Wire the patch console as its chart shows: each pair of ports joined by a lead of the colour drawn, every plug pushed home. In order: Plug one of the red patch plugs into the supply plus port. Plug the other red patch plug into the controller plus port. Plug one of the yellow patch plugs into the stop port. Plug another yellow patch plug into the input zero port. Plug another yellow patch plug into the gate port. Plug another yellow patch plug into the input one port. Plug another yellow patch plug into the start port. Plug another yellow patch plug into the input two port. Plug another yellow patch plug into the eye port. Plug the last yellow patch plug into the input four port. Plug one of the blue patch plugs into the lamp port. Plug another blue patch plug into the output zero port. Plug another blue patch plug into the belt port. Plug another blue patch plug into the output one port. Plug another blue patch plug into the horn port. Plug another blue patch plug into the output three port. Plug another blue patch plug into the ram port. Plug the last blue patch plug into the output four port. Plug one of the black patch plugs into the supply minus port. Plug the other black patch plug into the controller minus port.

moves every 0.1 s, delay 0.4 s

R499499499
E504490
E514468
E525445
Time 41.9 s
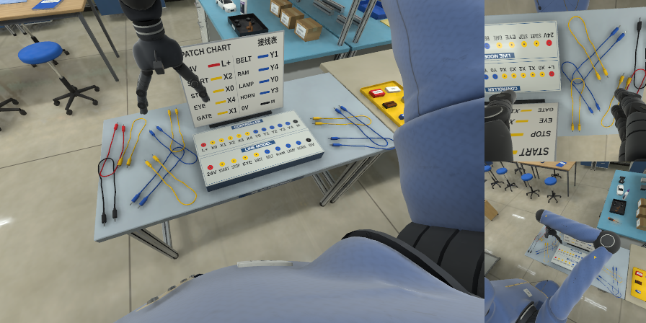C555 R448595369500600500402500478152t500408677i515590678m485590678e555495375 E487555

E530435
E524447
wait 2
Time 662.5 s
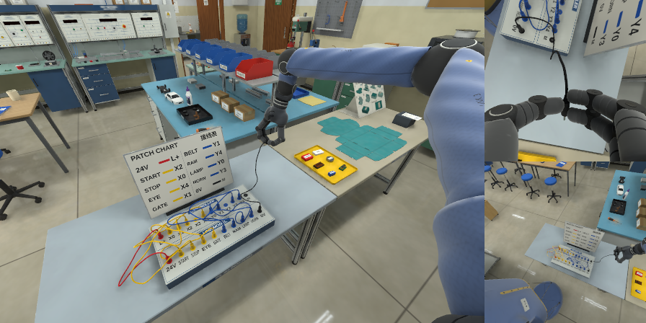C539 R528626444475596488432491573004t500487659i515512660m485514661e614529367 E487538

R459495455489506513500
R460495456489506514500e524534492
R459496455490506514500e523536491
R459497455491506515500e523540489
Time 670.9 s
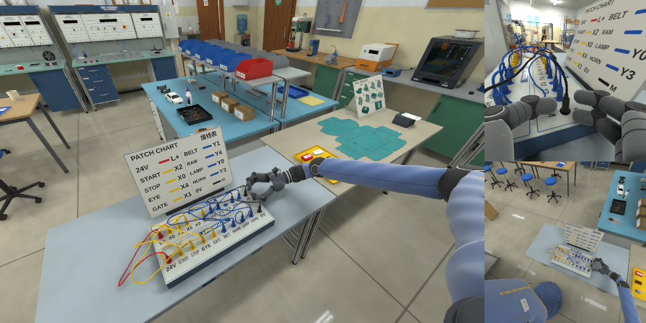C539 R506670408405524478478501598022t500477658i515521660m485522660e648596339 E487538

R524442505502499492500e515462493
R522442504501499492500e512465494
R520447504501499492500e508469495
R517457503501499494500e506476498
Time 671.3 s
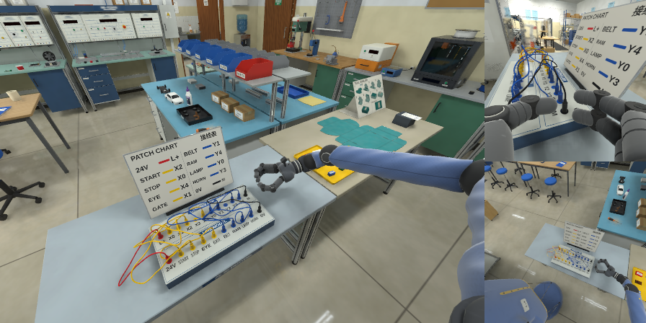C539 R516656410407530480479501598022t500477658i515521660m485522660e655587336 E487538

R511471502501499496500
R505484501501499497500
R501491500
hold
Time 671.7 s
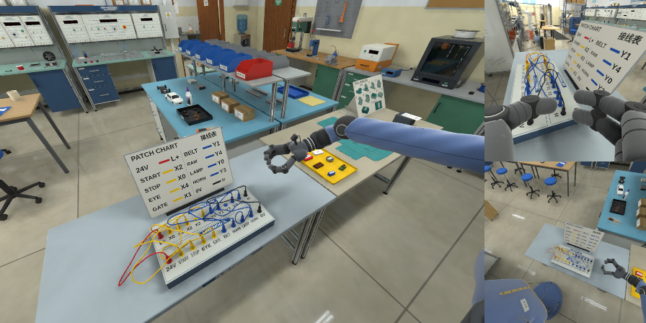C539 R527633413411540481479500598022t500477658i515521660m485522660e662572332 E487538

hold
hold
hold
E507500
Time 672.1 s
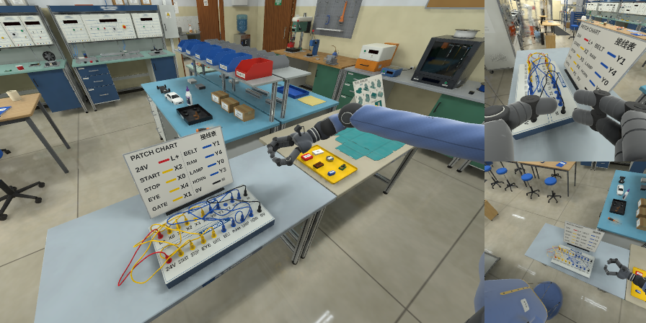C539 R529626413412544480478500598022t500477658i515521660m485522660e663566331 E487538

E529500
E558500
E580500
E583500
E563500
hold
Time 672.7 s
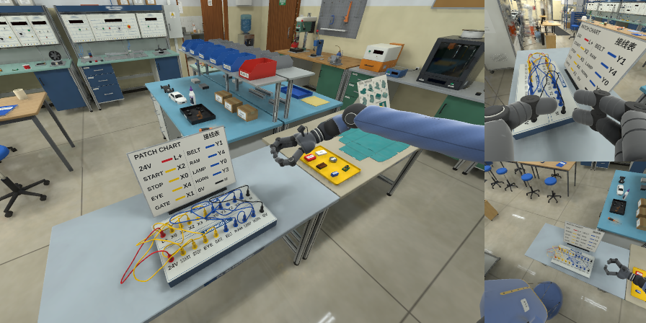C539 R536626412412544483482500598022t500477658i515521660m485522660e666566325 E489538

hold
hold
hold
hold
